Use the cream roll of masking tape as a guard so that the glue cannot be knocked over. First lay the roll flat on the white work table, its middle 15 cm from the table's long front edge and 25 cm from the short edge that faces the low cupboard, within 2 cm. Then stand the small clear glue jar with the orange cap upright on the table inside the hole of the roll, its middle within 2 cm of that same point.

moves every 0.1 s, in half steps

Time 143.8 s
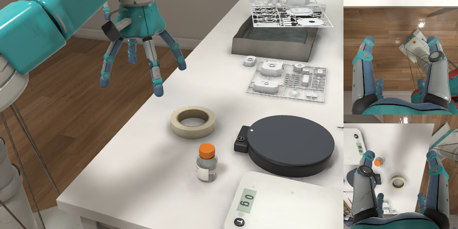C532 R484573401500600500462500592126t500427623i572500623m500572623r428500623e439545350 L447573506500600500538500407126t500573623i573500623m500427623r427500623e408536564

R498498501 L497498499
R502500506
R506502517e510496509
R513506529e516494516
R518510538e526500525
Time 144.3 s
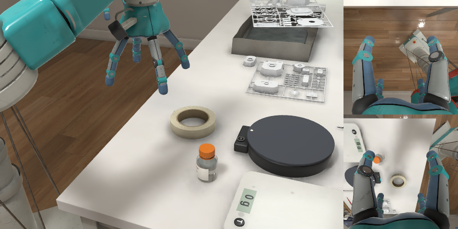C532 R486575405500600500462500592126t500427623i572500623m500572623r428500623e442545352 L447573505500600500538500407126t500573623i573500623m500427623r427500623e408536564

R522514545e530504530 L500496500
R525518553e532498535
R526522556e534498541
R530526560e536508547
R530530561
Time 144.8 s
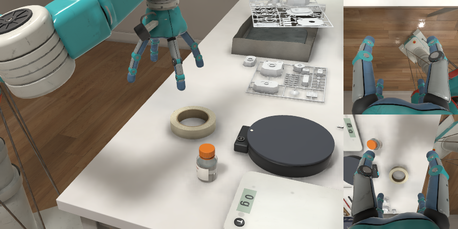C532 R494581420499600500462500592126t500427623i572500623m500572623r428500623e451545363 L447573505500600500538500407126t500573623i573500623m500427623r427500623e408536564

R532534561
R531542559
R528546556
R524552551
R520556546
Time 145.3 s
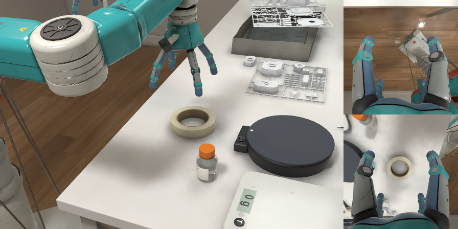C532 R502593435500600500462500592126t500427623i572500623m500572623r428500623e460553377 L447573506500600500538500407126t500573623i573500623m500427623r427500623e408536564

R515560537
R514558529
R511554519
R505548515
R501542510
